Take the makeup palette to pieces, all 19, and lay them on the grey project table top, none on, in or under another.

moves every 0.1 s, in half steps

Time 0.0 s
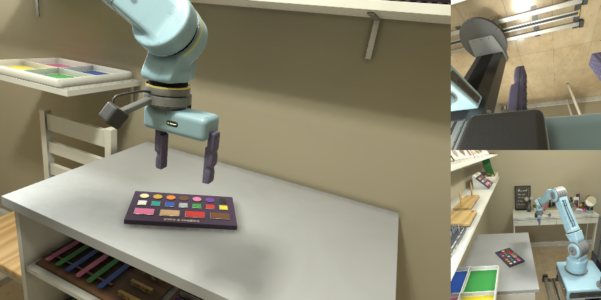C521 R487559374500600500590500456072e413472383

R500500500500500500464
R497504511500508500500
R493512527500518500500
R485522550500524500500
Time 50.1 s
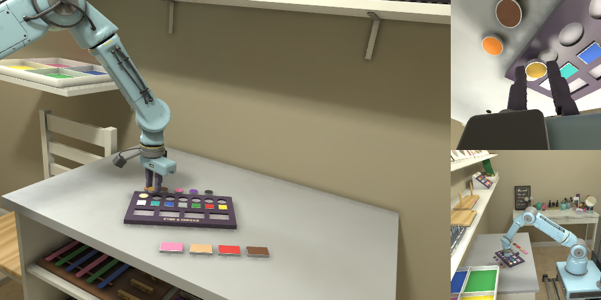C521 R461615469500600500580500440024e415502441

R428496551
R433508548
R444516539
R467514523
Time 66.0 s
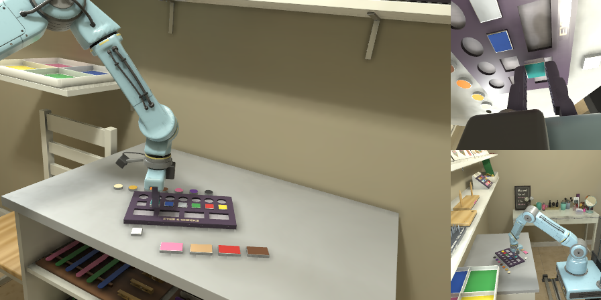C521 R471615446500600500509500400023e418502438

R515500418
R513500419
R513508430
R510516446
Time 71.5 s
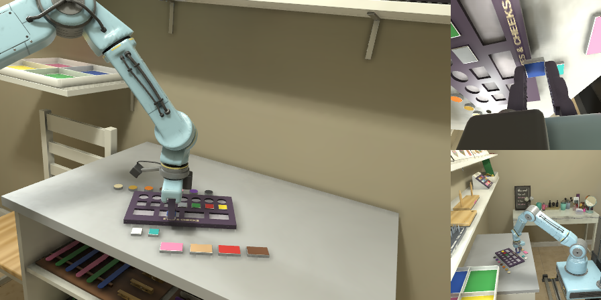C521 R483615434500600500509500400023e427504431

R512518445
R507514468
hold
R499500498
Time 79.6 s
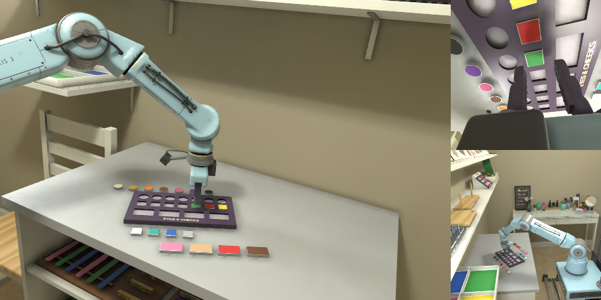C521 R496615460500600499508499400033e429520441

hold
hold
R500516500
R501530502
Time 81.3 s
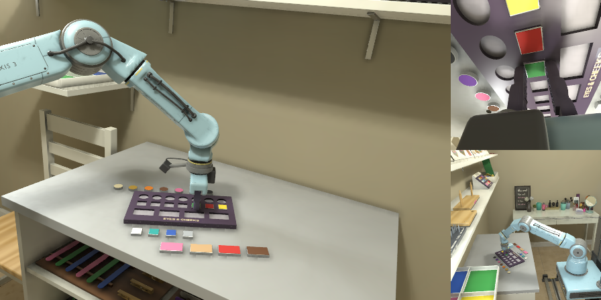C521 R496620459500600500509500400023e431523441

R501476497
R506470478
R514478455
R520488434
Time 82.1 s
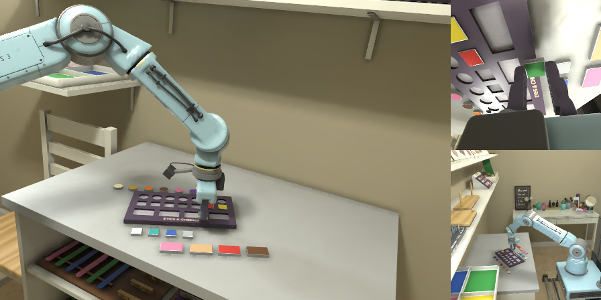C521 R502615437500600500509500400023e436516429

R514516444
R509512467
R503504489
hold
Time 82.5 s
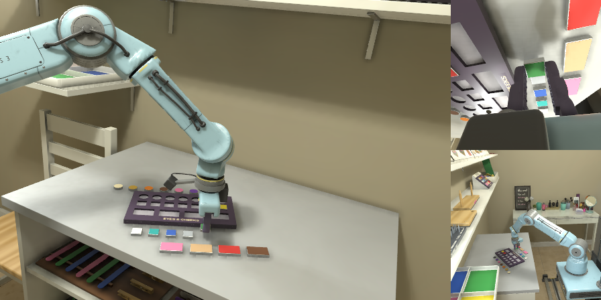C521 R504617429500600500509500400023e439517425

hold
R500516500
R500530500
R502528499e505520509
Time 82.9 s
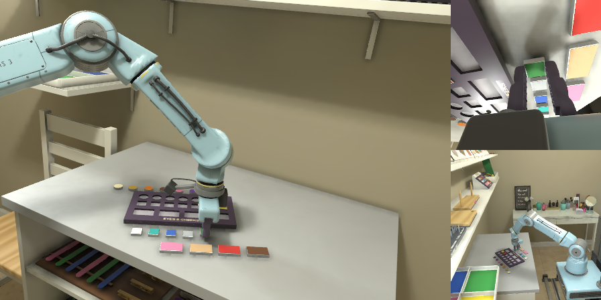C521 R504621429500600500509500400023e440519425

R500516500500500500514
R501506502500500500510
hold
hold
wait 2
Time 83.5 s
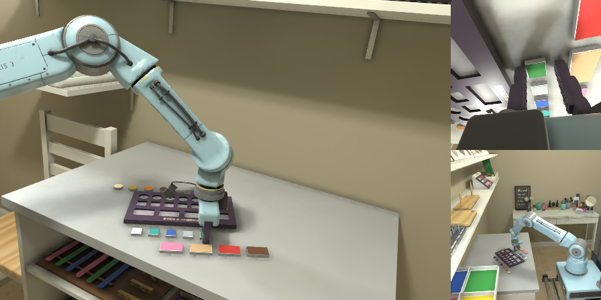C521 R504622429500600500509500400033e440521426

R498482501
R500466507
R501462525
R502472547
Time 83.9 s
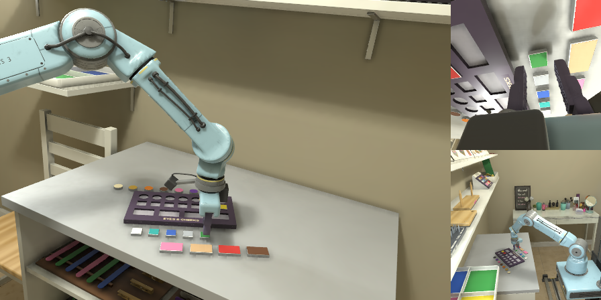C521 R504617432500600500508500400033e438518427

R500484569
R500496581
R501502587
R502502584
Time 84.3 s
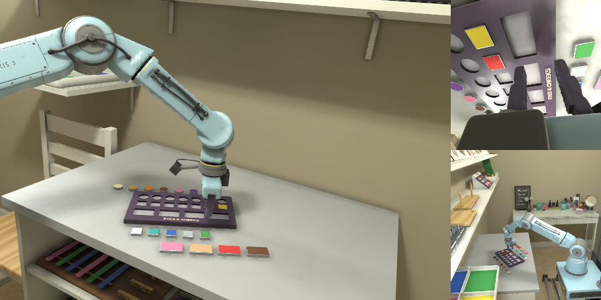C521 R504615448500600500509500400033e436522434

R501500573
R500500560
R502500531
hold
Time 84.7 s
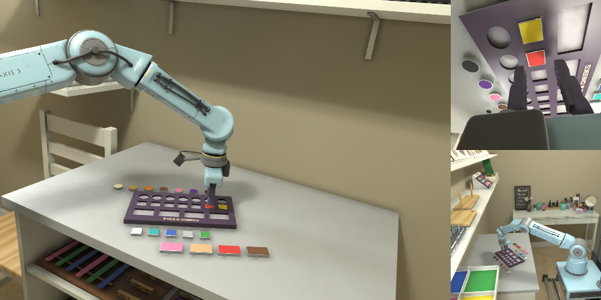C521 R505615461500600499509499400033e435528439

hold
R500498500
hold
hold
R500516500
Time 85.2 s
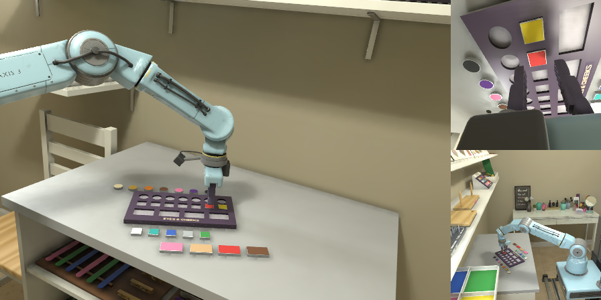C521 R505615461500600500509500400033e435528439

R500530500
R500528500
R500516500
R501506497
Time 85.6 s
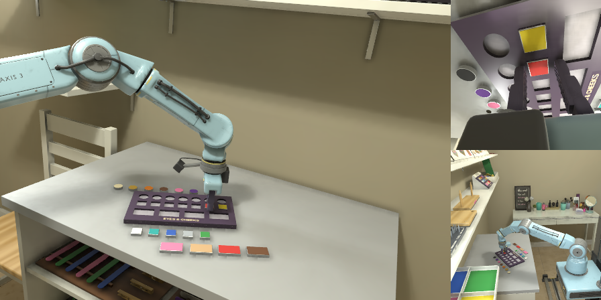C521 R505620461500600500509500400033e436531439

R500502496
R500500496
hold
hold
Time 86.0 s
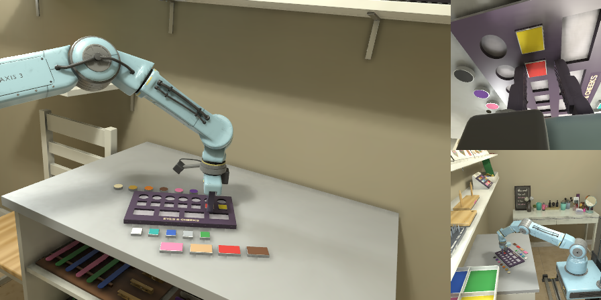C521 R505620460500600500509500400033e436531439

R500500500500500500467
hold
hold
hold
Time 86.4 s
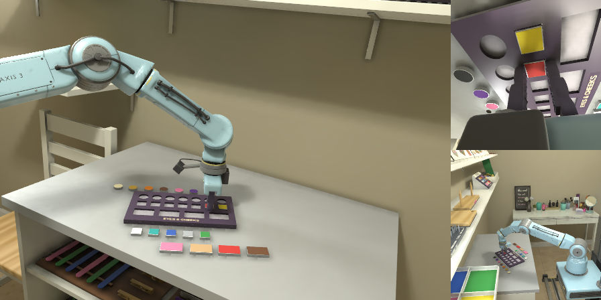C521 R505620460500600500509500400023e436531439

hold
hold
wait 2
R501486502
R501474497
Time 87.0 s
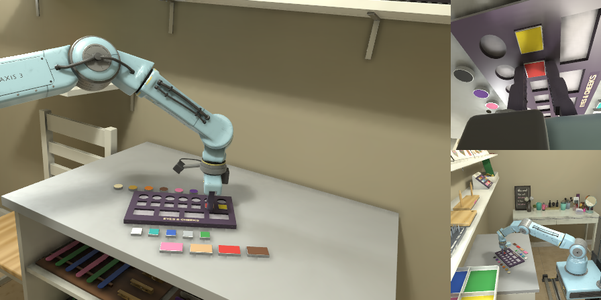C521 R505619460500600500509500400023e436531439

R506470478
R513478454
R521488433
R524498422
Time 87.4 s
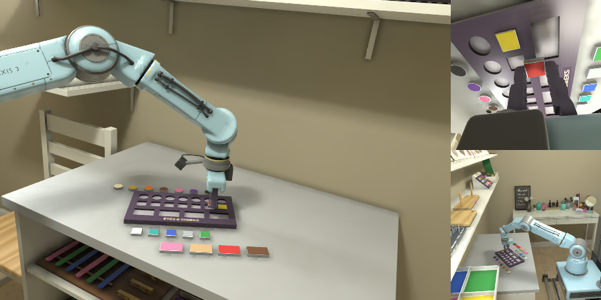C521 R507614454500600500509500400023e437525434

R527500418
R526502421
R525510431
R520516442
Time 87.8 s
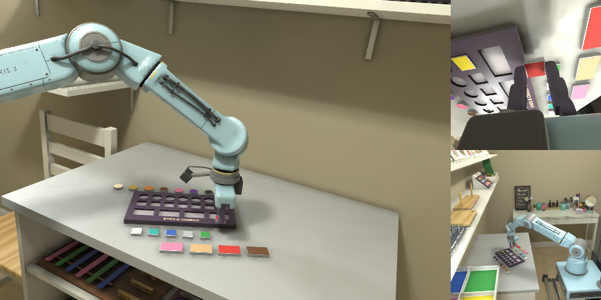C521 R513615434500600500509500400023e442524425

R510512469
hold
R500500500
hold
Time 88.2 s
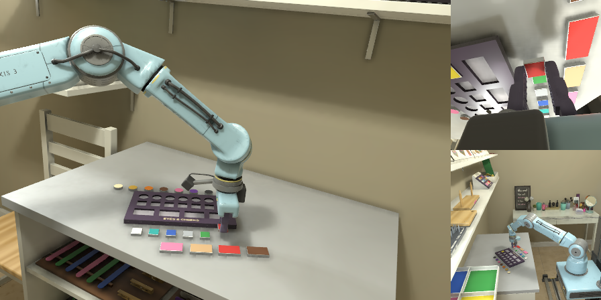C521 R514617430500600500509500400023e444525423

R500502500
R500516500
R500530500
R502528499
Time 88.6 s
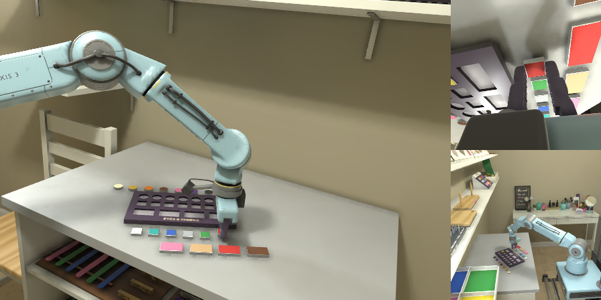C521 R514621430500600500509500400023e444527423

R500518500500500500515
R500506500500500500510
hold
hold
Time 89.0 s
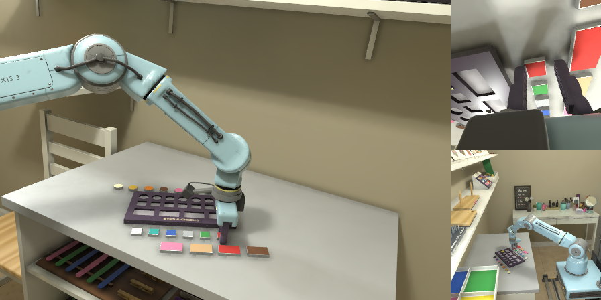C521 R514622430500600500509500400033e445529423

R500500500
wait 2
R500482500
R500466504
R499462526
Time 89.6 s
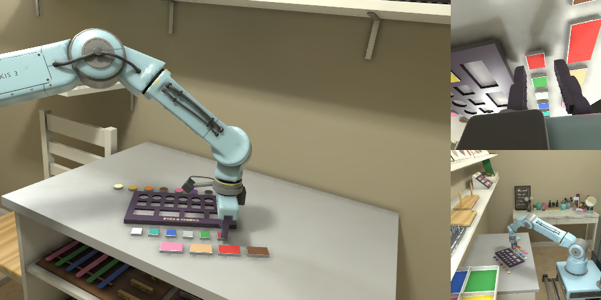C521 R514618431500600500509500400033e444526423

R497474550
R497484571
R498494582
R499500586
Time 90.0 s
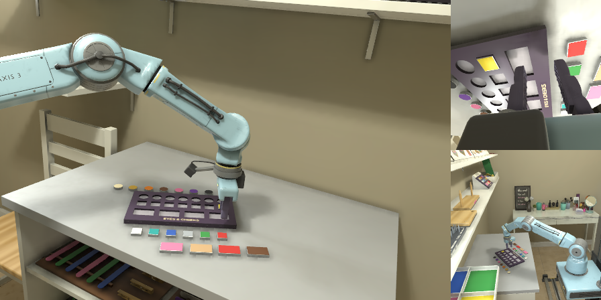C521 R514615447500600500509500400033e442529429

R498500584
R499500570
R499502558
R500502532
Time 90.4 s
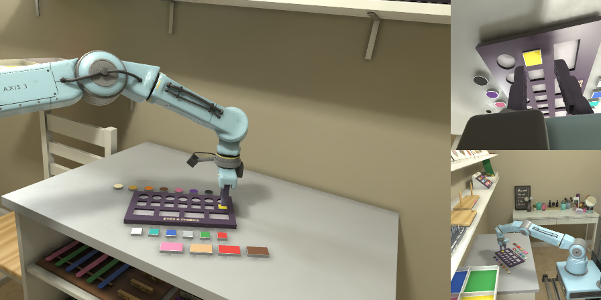C521 R513615461500600500509500400033e441537434

hold
hold
hold
R500516500
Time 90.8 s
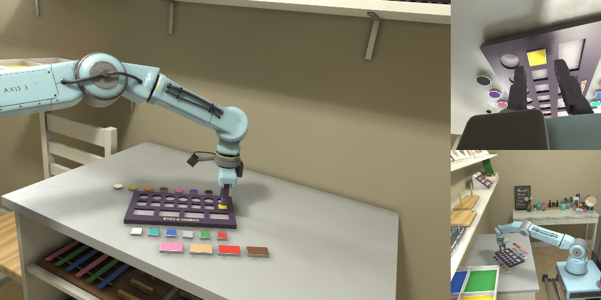C521 R513615462500600500509500400033e441539434

R500530500
R502530499
R502516499
R501506497
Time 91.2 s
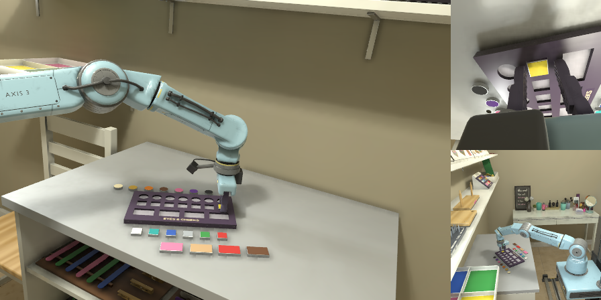C521 R514620462500600500509500400033e442542434

R500502496
hold
R501500497
R502500499500500500467
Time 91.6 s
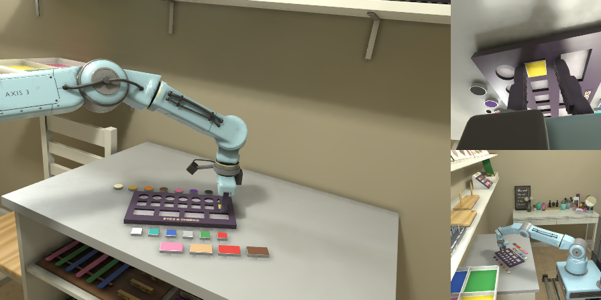C521 R514620461500600500509500400033e442542434

hold
hold
hold
hold
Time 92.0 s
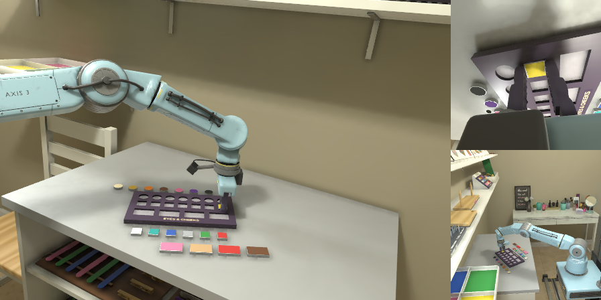C521 R514620461500600500509500400023e442542434

hold
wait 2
R500488500
R501474497
R508472477
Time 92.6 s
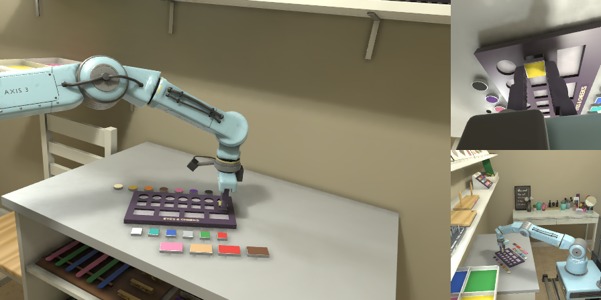C521 R514616460500600500509500400023e441540434

R517478453
R524490433
R528496424e514490469
R529500421
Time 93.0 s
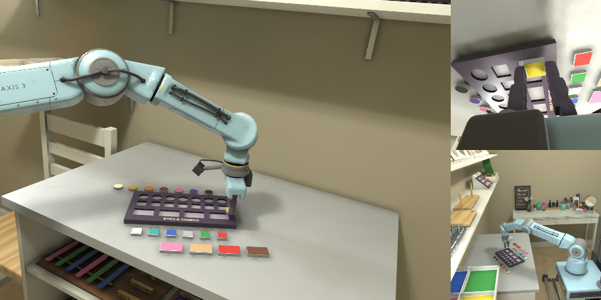C521 R519614446500600500509500400023e444536428

R529502421
R526508428
R522516441
R512514468
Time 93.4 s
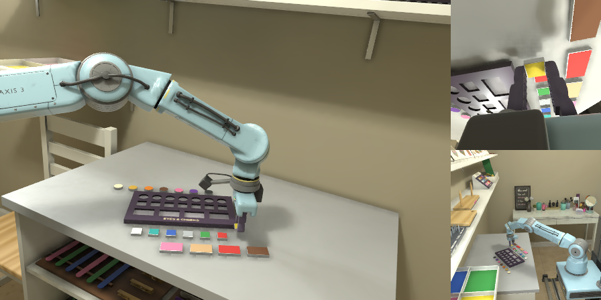C521 R524617431500600500509500400023e449537420

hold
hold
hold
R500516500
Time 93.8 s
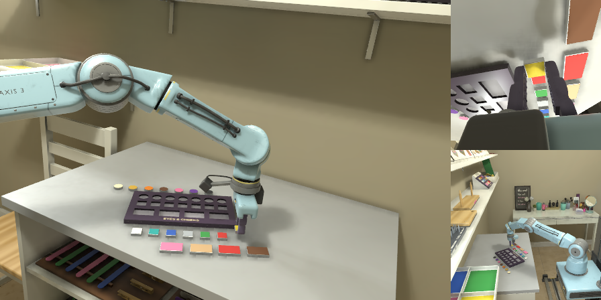C521 R524617431500600500509500400023e449537420

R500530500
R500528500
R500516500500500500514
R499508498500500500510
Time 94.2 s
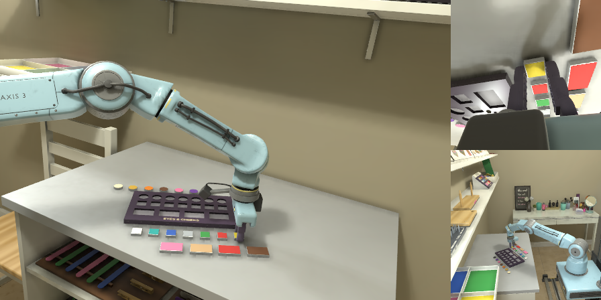C521 R524622431500600500509500400027e450541419

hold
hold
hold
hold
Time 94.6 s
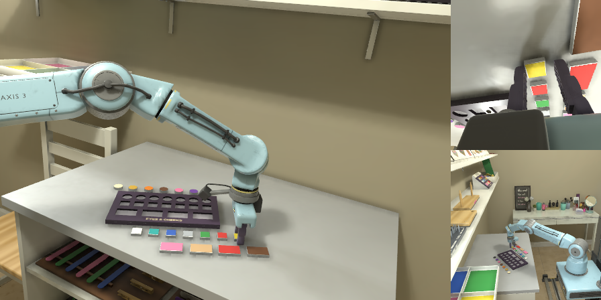C521 R524622431500600500509500400033e450541419

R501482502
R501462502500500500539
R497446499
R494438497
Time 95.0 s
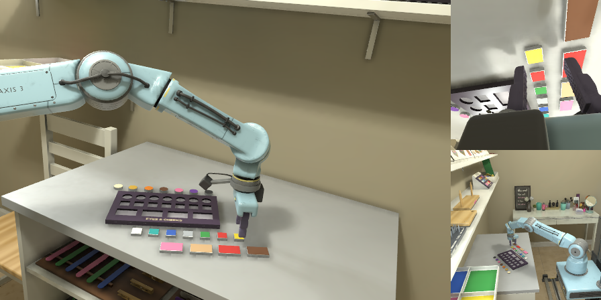C521 R524614431500600500509500400050e449536419

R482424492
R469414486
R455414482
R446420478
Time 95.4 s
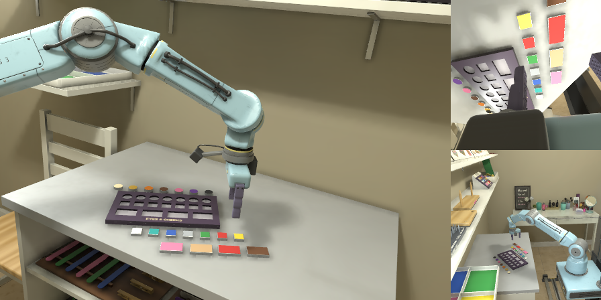C521 R516596428500600500509500400072e442518420

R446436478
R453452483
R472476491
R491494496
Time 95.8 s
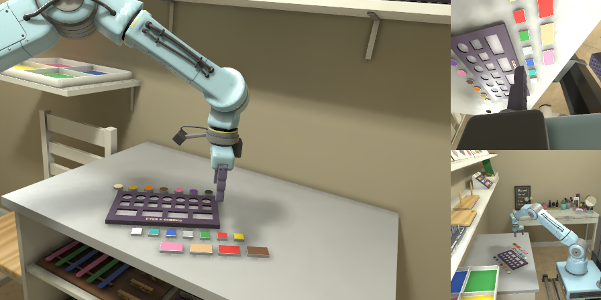C521 R508587425500600500509500400072e434503419

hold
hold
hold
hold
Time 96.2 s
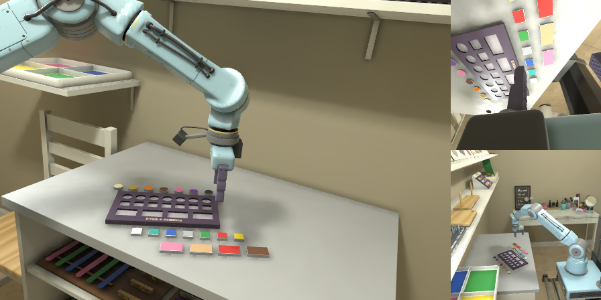C521 R508587425500600500509500400072e434503419

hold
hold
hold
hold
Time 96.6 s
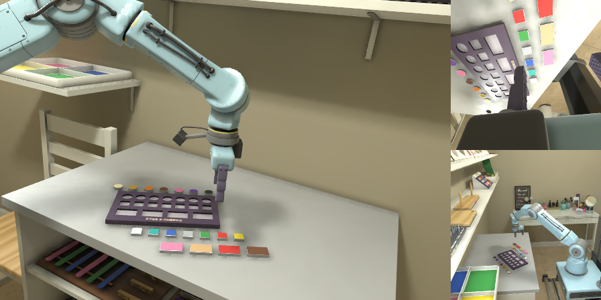C521 R508587425500600500509500400072e434504419

done
